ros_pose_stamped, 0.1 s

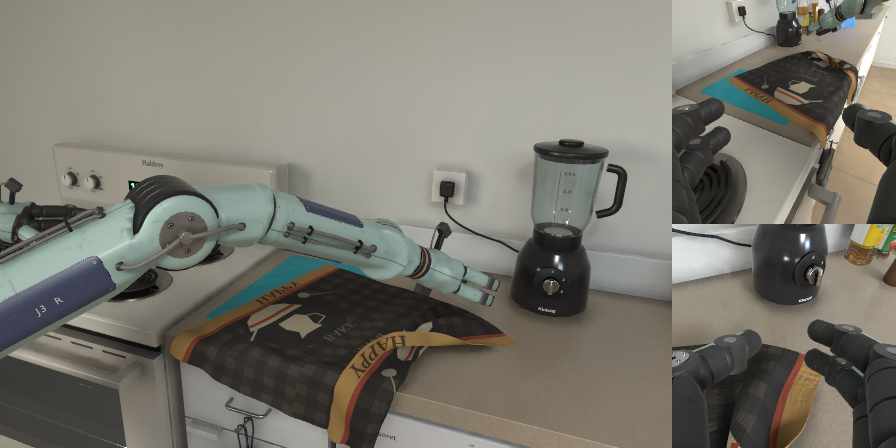R 856 -753 121, 75 -46 -47, -51 -86 1, 42, tips 0 -33 176, 15 31 178, -15 32 178. L 599 -32 201, 50 -82 -27, -85 -52 0, 110, tips 0 67 177, 15 -65 178, -15 -65 178. Camera -138 -862 569, 88 35 -32, 38 -93 1
right_pose: {position: {x: 0.8558, y: -0.7532, z: 0.1206}, orientation: {x: 0.827, y: -0.225, z: 0.495, w: 0.143}}
right_gripper: {position: 0.0418}
right_thumb: {thumb_x: 0.0000, thumb_y: -0.0330, thumb_z: 0.1765}
right_index: {index_x: 0.0152, index_y: 0.0311, index_z: 0.1780}
right_middle: {middle_x: -0.0152, middle_y: 0.0316, middle_z: 0.1781}
left_pose: {position: {x: 0.5992, y: -0.0317, z: 0.2015}, orientation: {x: 0.694, y: -0.389, z: 0.529, w: 0.295}}
left_gripper: {position: 0.1099}
left_thumb: {thumb_x: 0.0000, thumb_y: 0.0671, thumb_z: 0.1766}
left_index: {index_x: 0.0152, index_y: -0.0653, index_z: 0.1779}
left_middle: {middle_x: -0.0152, middle_y: -0.0653, middle_z: 0.1782}

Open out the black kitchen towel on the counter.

right_pose: {position: {x: 0.8261, y: -0.7108, z: 0.1379}, orientation: {x: 0.867, y: -0.207, z: 0.440, w: 0.112}}
right_gripper: {position: 0.0450}
right_thumb: {thumb_x: 0.0000, thumb_y: -0.0340, thumb_z: 0.1765}
right_index: {index_x: 0.0152, index_y: 0.0331, index_z: 0.1780}
right_middle: {middle_x: -0.0152, middle_y: 0.0326, middle_z: 0.1781}
left_pose: {position: {x: 0.5992, y: -0.0314, z: 0.2015}, orientation: {x: 0.694, y: -0.389, z: 0.529, w: 0.295}}
left_gripper: {position: 0.1103}
left_thumb: {thumb_x: 0.0000, thumb_y: 0.0674, thumb_z: 0.1765}
left_index: {index_x: 0.0152, index_y: -0.0657, index_z: 0.1779}
left_middle: {middle_x: -0.0152, middle_y: -0.0657, middle_z: 0.1782}
